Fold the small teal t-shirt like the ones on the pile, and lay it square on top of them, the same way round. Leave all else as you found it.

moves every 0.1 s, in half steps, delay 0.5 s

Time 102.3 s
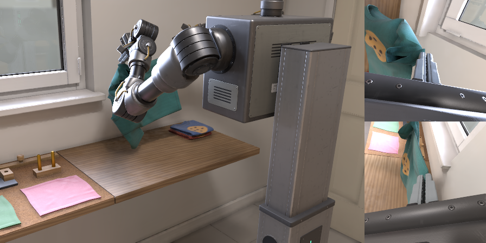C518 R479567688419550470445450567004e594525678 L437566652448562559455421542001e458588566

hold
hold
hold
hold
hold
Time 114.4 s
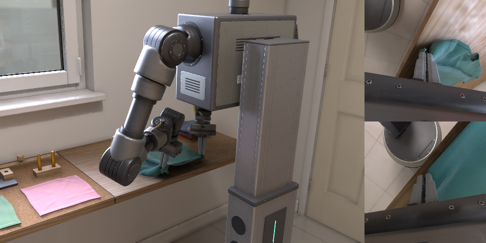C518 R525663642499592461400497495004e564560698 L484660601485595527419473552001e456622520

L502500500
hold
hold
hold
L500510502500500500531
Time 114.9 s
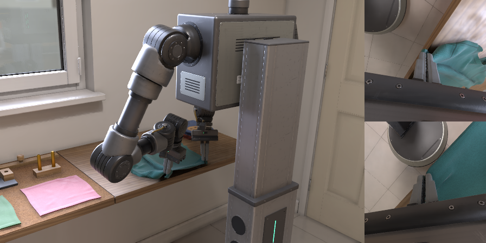C518 R527668638503593463400500491004e562565696 L488663597487596525418475552001e449620521

L500502504500500500540
L500486502500500500540
L498470500498500500539
L492472503496504498500
L487478507494508499519
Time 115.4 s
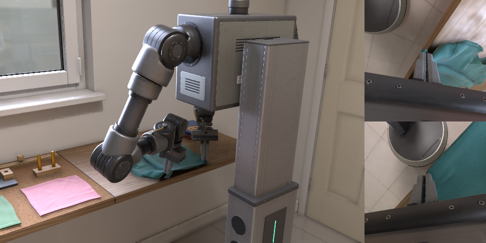C518 R527668638503593463400500492004e562565696 L488663597487596525418476552001e449620522

L477482514494510499500
L471484525492512499508
L462490536490514497500
L455494545490516497508
L447500554488518497500
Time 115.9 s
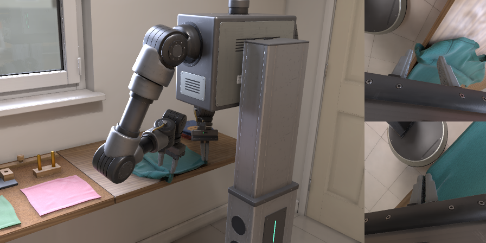C518 R527668638503593463400500492004e562565696 L487659598488596523419477553057e451621522

L442506561488518497510
L439512567488518497500
L437516571488520497509
L439524573488520499500
L441530571488518499507
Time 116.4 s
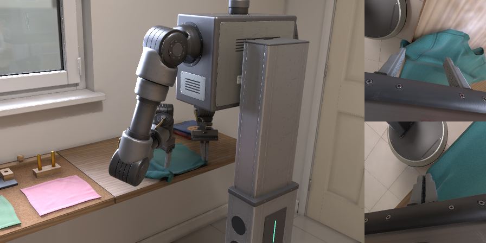C518 R527668638503593463400500492004e562565696 L478657606493598517425484564077e462625525

L450536560488518499500
L459536547490516497500
L472538535492512499500
L481536528
L488532519
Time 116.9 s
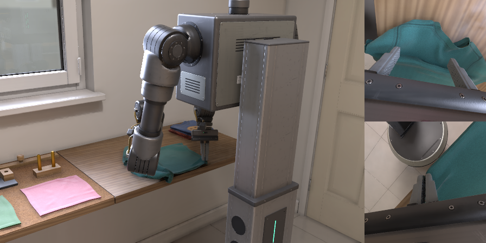C518 R527668638503593463400500492004e562565696 L464661622498600507437494577102e471627544

L493526509500500502505
L496516502
hold
L500500500502500500497
L500500500
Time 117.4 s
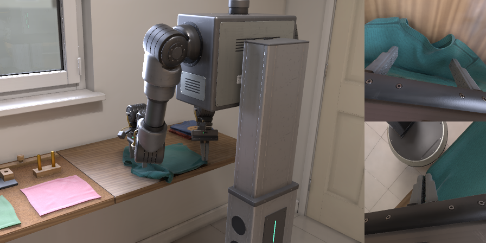C518 R527668638503593463400500492004e562565696 L456670632500600499444501583103e474624559

hold
L500500500
hold
hold
hold
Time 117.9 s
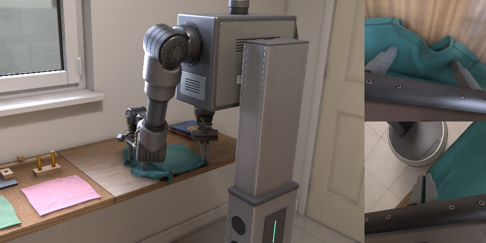C518 R527668638503593463400500492004e562565696 L455673633500600500445500583108e476624560

hold
L500502500
hold
L500502500
L500502500
hold
L498502498
L496504496
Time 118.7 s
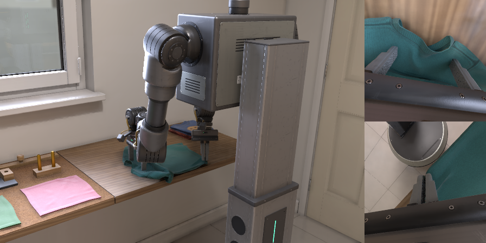C518 R527668638503593463400500492004e562565696 L455673633500600500444500583105e476624560

L491504493
L489502491
L485502492
L485502492
L485502492
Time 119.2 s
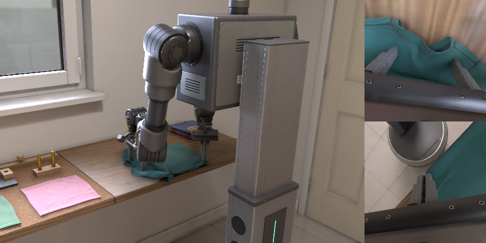C518 R527668638503593463400500492004e562565696 L455674633500600500445500583105e476624560

L485502490
L483502490
L483502490
L483502490
L483502488
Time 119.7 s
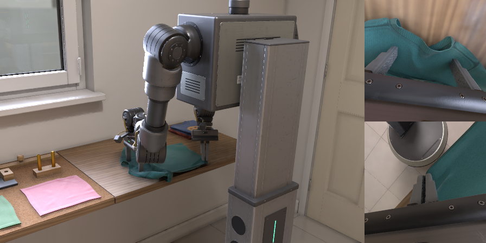C518 R527668638503593463400500492004e562565696 L452674632500600500445500583105e476624559

L483502488
L483502488
L483502490
L485502490
L485502492
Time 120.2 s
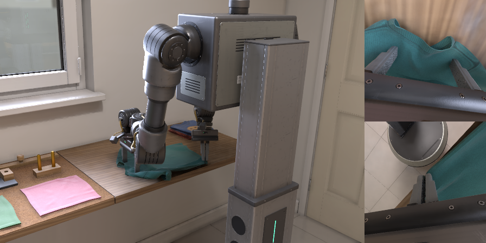C518 R527668638503593463400500492004e562565696 L448674629500600500444500583105e475624558

L485502492
L487502491
L489502491
L491502493
hold
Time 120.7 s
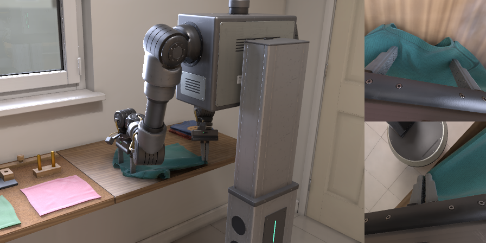C518 R527668638503593463400500492004e562565696 L445674627500600500444500583105e474624557

hold
hold
hold
hold
L500492498500500502496
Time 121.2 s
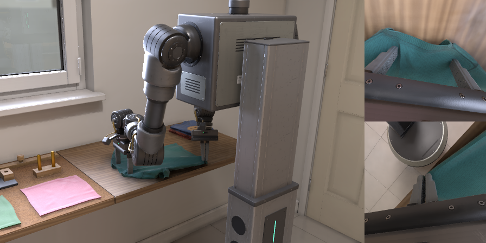C518 R527668638503593463400500492004e562565696 L442674625500600500444500583105e473625556

L500484498502498502490
L504476496504498504500
L508470495504498504491
L513466493507496505500
L519462490507496505492
L531462485507496505500
L538464480507496505492
L547466473509494505500
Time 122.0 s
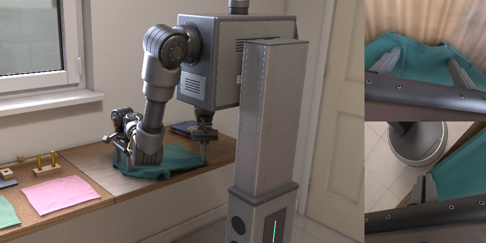C518 R527668638503593463400500492004e562565696 L442671625499600502444498583095e472625554

L553468468509496505493
L556472462506496503500
L558476458506496503494
L558480460506496503500
L558484464504496504496
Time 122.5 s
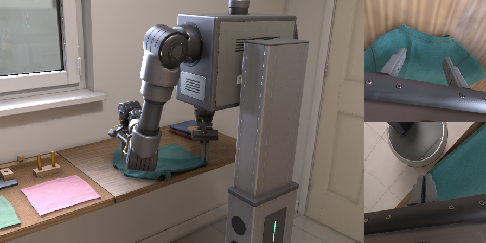C518 R527668638503593463400500492004e562565696 L448662622494600507441491580072e469626546

L555486468504496504500
L548488475
L529492485502500502500
hold
L502500500
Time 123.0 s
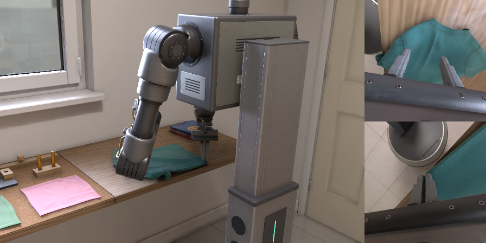C518 R527668638503593463400500492004e562565696 L462655612489598513439483577059e463626533

hold
hold
R506504497
R512508495
R515510492
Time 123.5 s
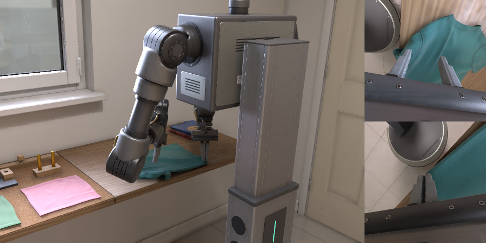C518 R527668638503593463400500492004e562565696 L471653607486598516438479576055e459624529

R517510492
R517512492
R513510495500500500524 L498500502
R508504495 L493498511
R504498498500500500535 L486496524500502498503
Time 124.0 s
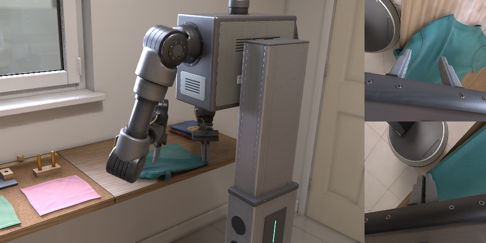C518 R528669638503593463400500492004e562566696 L471653607487598516438479576055e459624529

R506492503 L482496534498506498500
R507486509500502500500 L480498540498508498497
R507478509502508500500 L479498545498506500500
R501470506504516500500 L475496549500506500493
R497464506506522497500 L472494553500508500500
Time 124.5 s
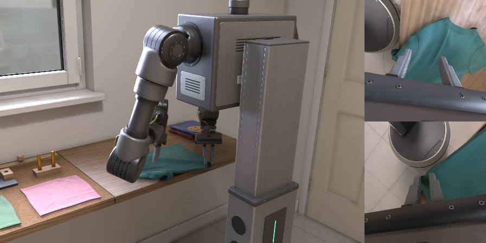C518 R532671636503593463400500492024e564568696 L471653608487598516438479576055e459624529

R493462511508526497500 L470496558498510498500
R488460517510528497500 L470496560498510498500
R485460526510530497503 L473494563498508498497
R480466536508532497500 L473492565500508500500
R475470545510532497500e499462510 L471494565500510500500
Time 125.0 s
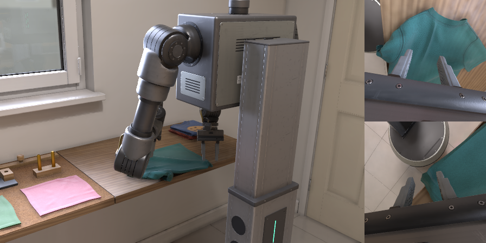C518 R533667638501593464400500497044e567565698 L466652618489598515442481579051e463625539

R470474554510534497495 L471496564498510500500
R466476558510534495494 L470498562498508498500
R465484564510534495500 L472500557500508498500
R465490566510532497505 L476500553500508498497
R463494570510530497500 L477498549500508500507
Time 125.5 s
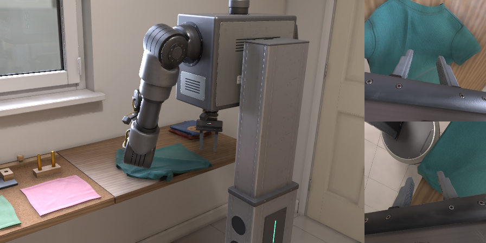C518 R530657643496596472402502522047e569558700 L458651633491599514448484584048e467624554

R461498571510526497500 L479496545500506500500
R463500566508524497500e484488498 L482496538498504500500
R466500560506520499500e484486498 L483496532498504500500
R480500538504512500500e492492499 L488496521
hold
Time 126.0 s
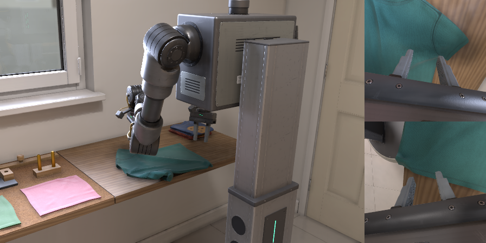C518 R522652658492598481413502549041e569551702 L452651648494599513454486588048e470619569

R500500500502502500500
hold
R500500500
hold
hold
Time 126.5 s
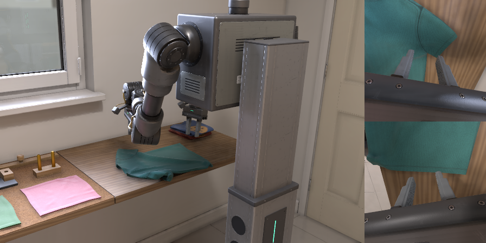C518 R514652673491599488423501564041e566548702 L447650657495599512458487590045e470614579

hold
B501500500
B509500500
B522500500
B530500500
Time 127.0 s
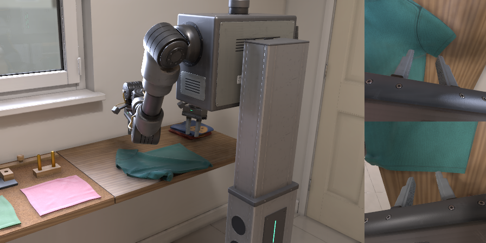C518 R513652673491599489424500565041e566549702 L447650657495599512458487590045e470614579

B528500500
B515500500
hold
hold
hold
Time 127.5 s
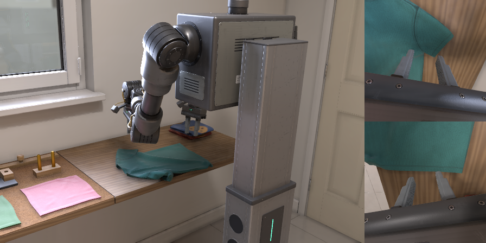C518 R512651675491599490424500565041e563549705 L445649659494599513458486590045e467614582

hold
hold
hold
hold
hold
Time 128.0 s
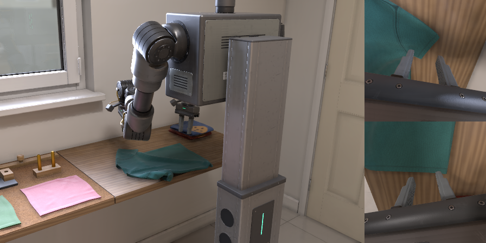C518 R506652683491599489424501565041e559548711 L439650667495599512458487590045e462615587

hold
hold
R489508509500504498500 L497510506498504500500
R482514518500508496500 L495518513496510498500
R476518521502510496500 L498522514494514499500
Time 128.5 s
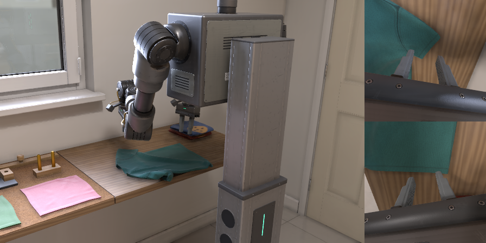C518 R506653683492599489424501565041e559549711 L439650667495599512458487590045e462614588

R476520521501512494503 L500524516492518499503
R474524521503514494500 L500528514492520499500
R474528521503516494500 L496532515492522497496
R476532519503516492495 L495538513490522497500
R480534516501516492494 L495538513490522497500
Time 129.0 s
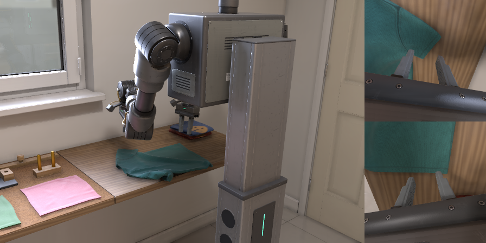C518 R505653684492599489426501567041e557549710 L440651667495599511461488591045e463614589

R485536514501516492500 L499538508490524497500
R491536511503516494500 L501538506490522499500
R493534507503516494500 L500538502492520499500
R494534505503514494500 L498534500492518499500
R494532503502512496500 L498530500494516499500
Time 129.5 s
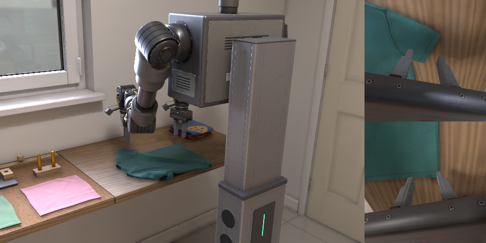C518 R499660689497600492434504575044e549554706 L439659671498600504477496597044e464610595

R496526500502508496500 L498522500496514498500
R498516500502506498500 L500512500
L500504500498504500500
hold
R500498500 L500500498500500500500
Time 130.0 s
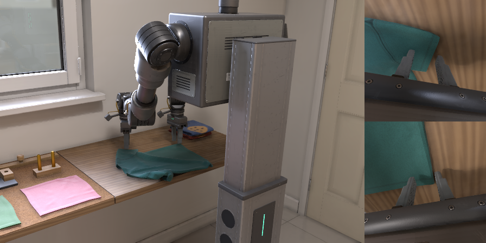C518 R496669691502600493445507583038e542561701 L439669672500600495495505600043e463604601

hold
hold
hold
R500502500 L500502500
R500506500 L500504500
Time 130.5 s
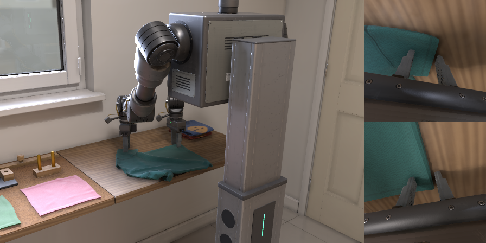C518 R496672691504600494449507586038e540564699 L438672672500600492502508600043e462602604

R500508498 L500508500
R500508498 L500510500
R500508500 L500508500
R502506500 L500506500
R502506500 L500504500
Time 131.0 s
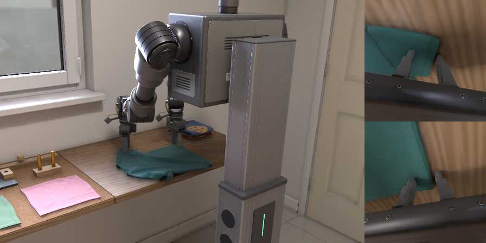C518 R496672692504600494449507586038e540564699 L438672672500600493501507600043e462603603

L500506500
R502504500
hold
R502504500498500498503 L500506498498500500503
R502504498 L500506498498500500503
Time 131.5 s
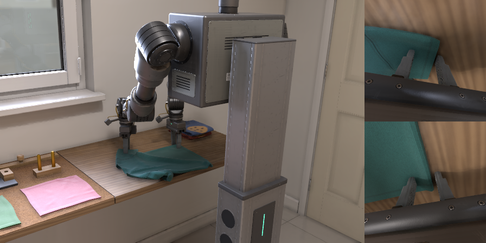C518 R496674691503600494449507586038e540565699 L438674672500600493501507600043e462602604

R502504498498500498497 L500506496498500500497
R502506498500500500497 L500504498500500500497
L500504496
R504504498 L499504494498500500497
R502502498498500498497 L500504496498500500497
R504502498 L499504494
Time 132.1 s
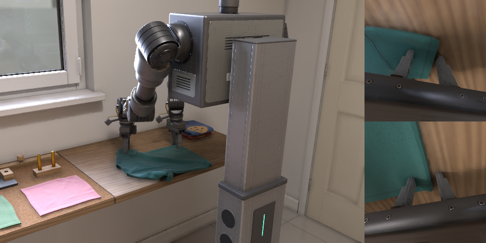C518 R496674691504600494449507586042e540565699 L438674672500600493501507600045e462602604

R504502496 L499504492498500498497
R504502496500500500497 L499504494
R504502496 L499504494498500500497
R502502496500500500497 L499504492498500500497
R504504496 L499504492500500500497
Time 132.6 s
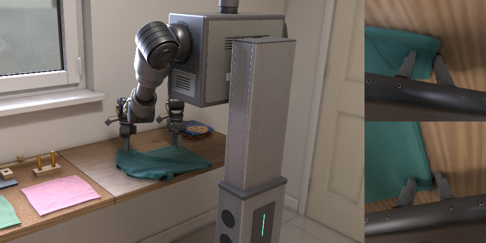C518 R496674691504600494449507586035e541565699 L438674672500600493501507600037e462603603

R502504496500500500497 L499504492500498500497
R502502496 L499504492498498500497
R502502496498500498497 L499504494498500500497
R502504496 L499504494498500500497
R502504496500500500497 L499504494498500500497
